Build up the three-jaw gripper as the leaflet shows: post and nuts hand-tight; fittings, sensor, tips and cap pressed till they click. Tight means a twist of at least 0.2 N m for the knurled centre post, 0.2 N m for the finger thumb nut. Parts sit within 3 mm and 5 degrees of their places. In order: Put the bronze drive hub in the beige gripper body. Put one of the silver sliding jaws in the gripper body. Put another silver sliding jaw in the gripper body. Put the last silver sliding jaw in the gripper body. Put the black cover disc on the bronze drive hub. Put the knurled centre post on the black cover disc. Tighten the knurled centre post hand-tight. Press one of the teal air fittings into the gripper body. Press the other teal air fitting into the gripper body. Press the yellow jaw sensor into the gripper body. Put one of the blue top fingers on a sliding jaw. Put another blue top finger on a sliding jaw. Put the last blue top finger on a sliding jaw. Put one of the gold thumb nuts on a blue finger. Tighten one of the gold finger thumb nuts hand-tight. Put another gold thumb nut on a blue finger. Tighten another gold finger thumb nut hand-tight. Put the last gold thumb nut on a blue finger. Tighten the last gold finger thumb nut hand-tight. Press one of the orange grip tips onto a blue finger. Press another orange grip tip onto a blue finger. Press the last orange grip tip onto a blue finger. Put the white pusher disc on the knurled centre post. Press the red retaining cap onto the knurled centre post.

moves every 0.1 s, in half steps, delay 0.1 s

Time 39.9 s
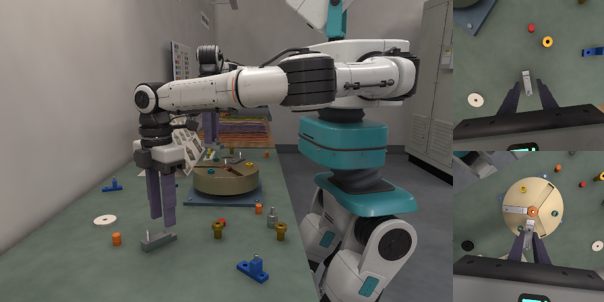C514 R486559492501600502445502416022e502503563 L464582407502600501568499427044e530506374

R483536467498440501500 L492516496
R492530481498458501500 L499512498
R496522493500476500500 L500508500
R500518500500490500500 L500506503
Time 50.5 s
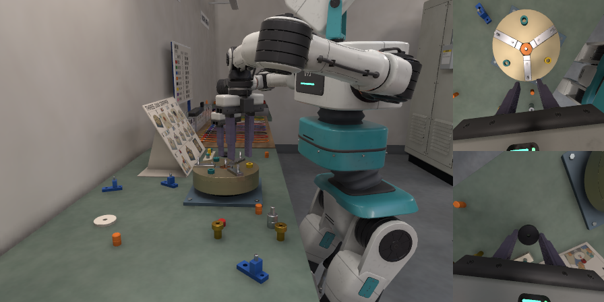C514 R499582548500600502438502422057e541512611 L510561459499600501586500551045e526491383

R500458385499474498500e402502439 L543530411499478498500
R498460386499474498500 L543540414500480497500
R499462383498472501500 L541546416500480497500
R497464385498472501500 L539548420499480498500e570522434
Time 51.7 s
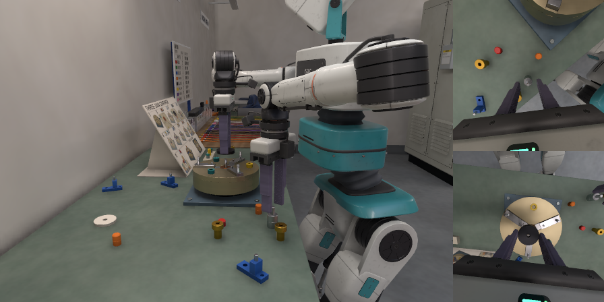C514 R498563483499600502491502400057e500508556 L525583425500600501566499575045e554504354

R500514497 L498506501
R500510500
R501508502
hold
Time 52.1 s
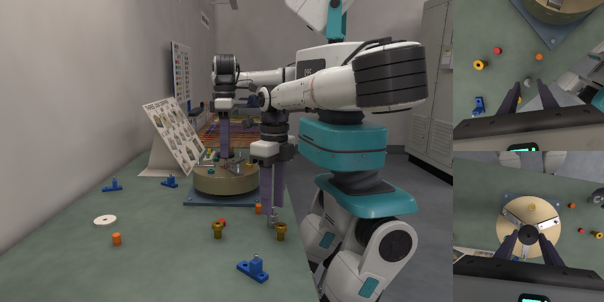C514 R497566482499600501493501400057e500510556 L525584425500600501566499575045e553504354

R500502500
hold
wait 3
L502504499
L502508499
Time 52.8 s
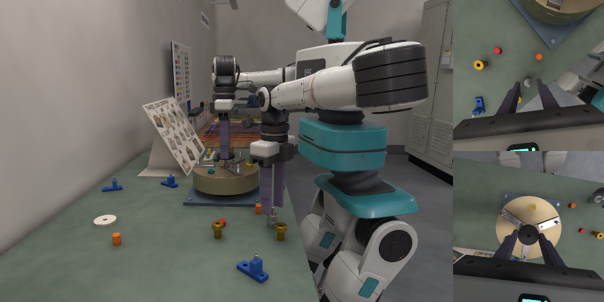C514 R497566482499600501493501400057e500510556 L525584425500600501566499575045e553504354

R502502499 L500510500
R502506499 L499510498
R500508500 L502510499
R500508500 L502510499
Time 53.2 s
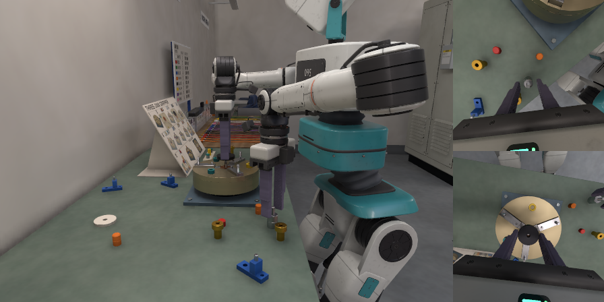C514 R498567482499600502493501400057e500510556 L525585425500600501566499575045e553505354

R500508500 L500510500
R500510500 L498510501
R500510500 L500510500
R501508502 L500510500
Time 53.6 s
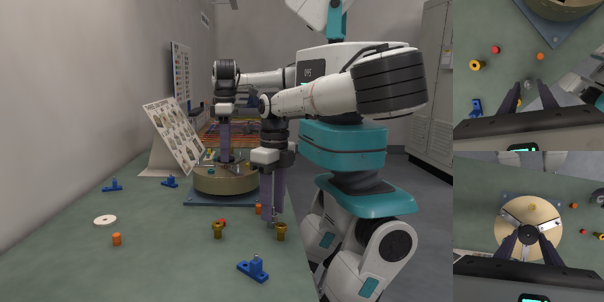C514 R498569482499600501493501400057e500511556 L525588424500600501566499575045e553506354

R500508500 L500510500
R500510500 L500510500
R500510500 L500508500
R500510500
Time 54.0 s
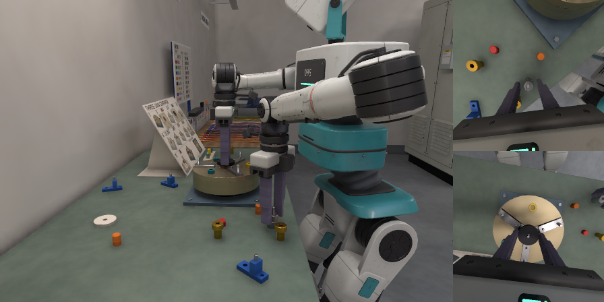C514 R498572482499600502493501400057e500513557 L525590424500600501566499576045e553507354

R500510500
R500510500
R500506500
R500498500
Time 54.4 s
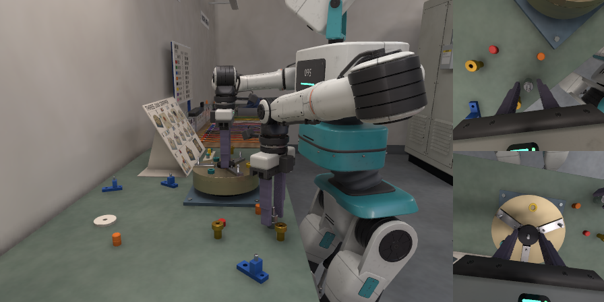C514 R498574482499600502493501400057e500513557 L525590424500600501566499575045e553507354

hold
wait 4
R500500500500500500514 L500500500500500500460
R500500500500500500511 L500500500500500500460
L500500500500500500460
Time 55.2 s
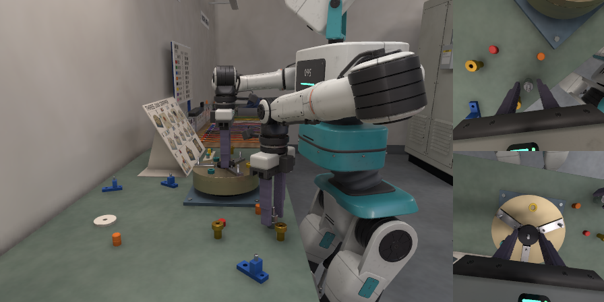C514 R498574482499600501493501400057e500513557 L525590424500600501566499575045e553507354

hold
L500500500500500500471
hold
hold
R500490500 L500494500
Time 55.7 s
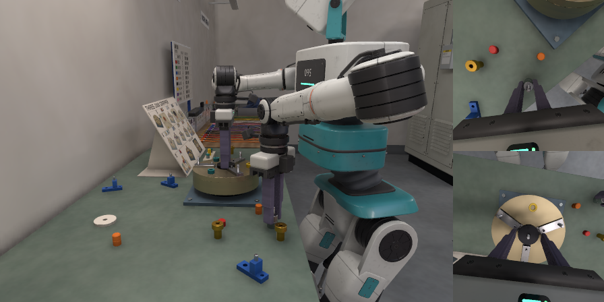C514 R498574482499600502493501400068e500513557 L525590424500600501566499575025e553507354

R501480502 L500488500500498500500
R498478504500510500500 L493484504500490500500
R493484511500524500500 L484482509500480500500
R480492530499542498500 L466476518500470500500
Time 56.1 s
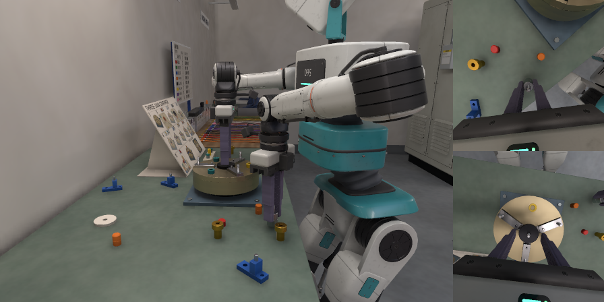C514 R497570483499600501487501401068e500511558 L524588425500600501561499579025e552506355

R470498554499560498500 L454470529500460500500
R462504576502572499500 L445464541500454500500
R458506590502576499500 L442460552500452500500
R458508599500576500500 L442460559498450501500
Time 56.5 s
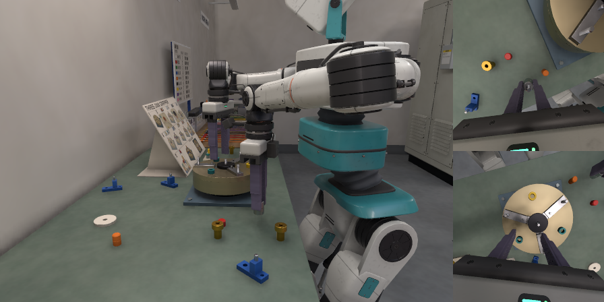C514 R492569494500600501450501413068e503512567 L515582430500600501539499592025e544504360

R459510603500576500500 L445460565500448503500e439476562
R464512606502578499500 L452458570501448502500e445472565
R467512609503578500500 L456460571501448502500
R472514613501576502500 L462462576501448502500
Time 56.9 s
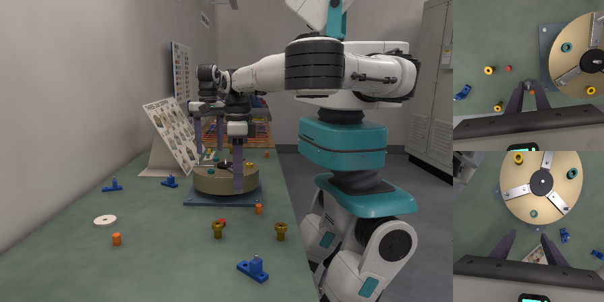C514 R483572520502600501407502463068e515513589 L502572445499600500496500600025e529498377

R475514613501576502500 L468460580501448502500
R479514615502578499500 L476460583500448500500
R483512614502578499500 L482460584500448500500
R489514614501576502500 L490464581501448502500
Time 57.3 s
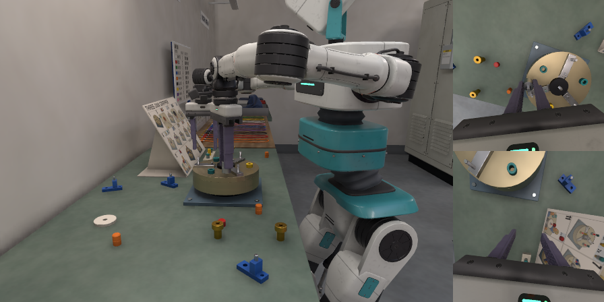C514 R479575542502600500401502514068e525513599 L496565460499600500462500592025e522495389

R493514616501576502500 L499470579501450502500
R497514615500578500500 L503478568501456502500
R502516614500578500500 L505488553500462500500
R506518610503576500500 L506496535500470500500
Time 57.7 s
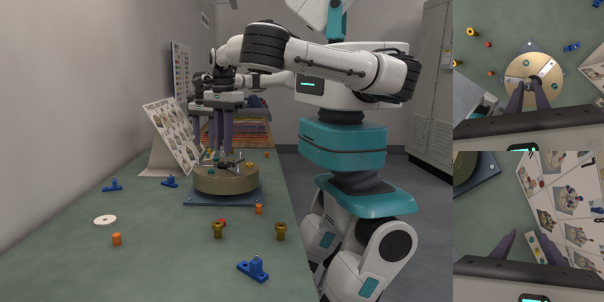C514 R478578567502600499425503567068e539512609 L496559476499600500431499572025e517490405

R510518604503576500500 L504502520501476502500
R513516593502574499500 L502508509501486502500
R515516579500568500500 L501512502
R511516556501556502500 L500512500
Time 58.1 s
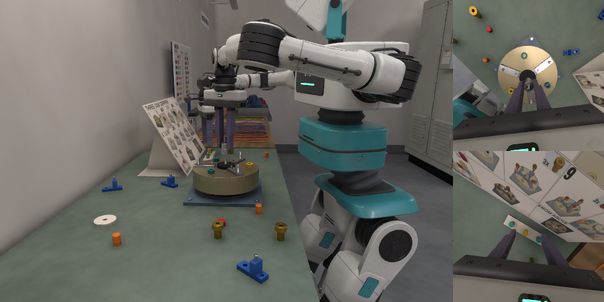C514 R481582589502600498474502597068e550510614 L497559481498600500419499559025e517489409

R508512535503542500500 L500510500
R504512515502524499500 L500506500
R501514504 L502504499
R500512500
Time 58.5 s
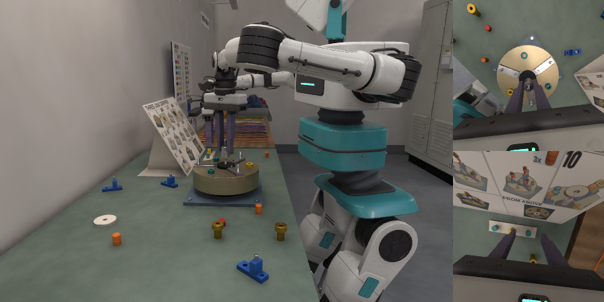C514 R483585597502600498508502600068e554509616 L497561481498600500419499559025e516491409

R502508499501500502500
R502508499
hold
hold
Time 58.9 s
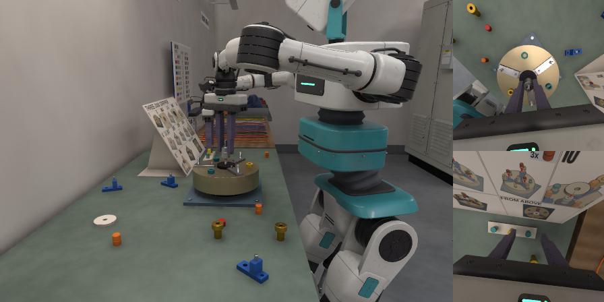C514 R483586597500600498508502600068e554509616 L498561481498600500419499559025e516491409

hold
R500508500502498499470
L497500500
L497502497
L499504498
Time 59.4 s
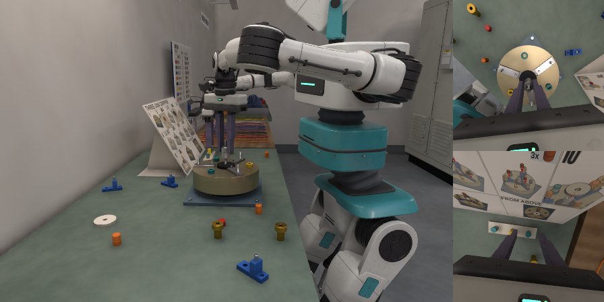C514 R483586597501600498508502600049e554509616 L497562481498600500419499559025e516491409

L500506500
L500508500
L500510500
L500510500
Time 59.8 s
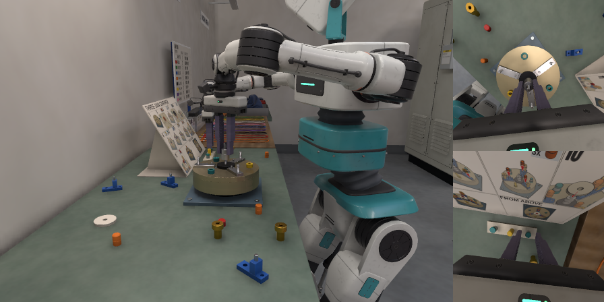C514 R483587597501600498507502600038e554510616 L497563480498600500419499559025e516492409

L500510500
R502502499 L500508500
R504506499 L500508500
R504510499 L500508500
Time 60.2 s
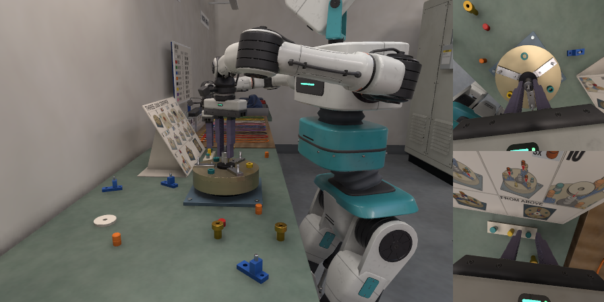C514 R483587597501600498507501600038e554510616 L497565480498600500419499559025e516493409

R502510499 L500510500500500500500
R500512500 L500512500
R498498501 L500500500
hold
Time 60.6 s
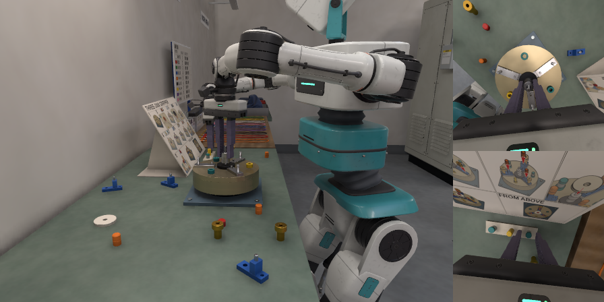C514 R484589597501600499507501600038e554510616 L497566480499600500419499559025e516493409

hold
hold
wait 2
L500500500500548500500
L500500500500596500500
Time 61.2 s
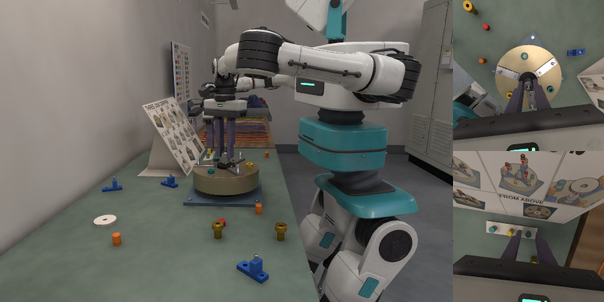C514 R483588597501600498507501600038e554510616 L497566480498600500422499562025e516493409

L500500500500612500500
L499500498500614500500
L499500498500614500500
L499500498500614500500
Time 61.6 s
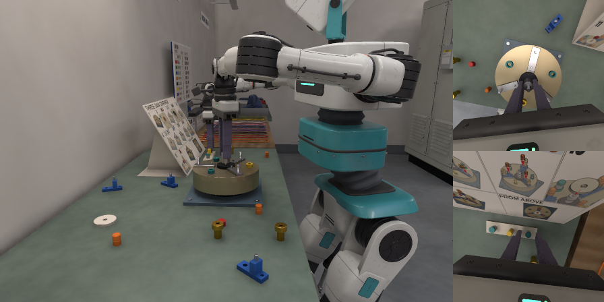C514 R483588597501600498507501600038e554510616 L496566482499600501484499599025e516495409

L499500498500614500500
L499500498500616500500
L499500498500616500500
L499500498500614500500
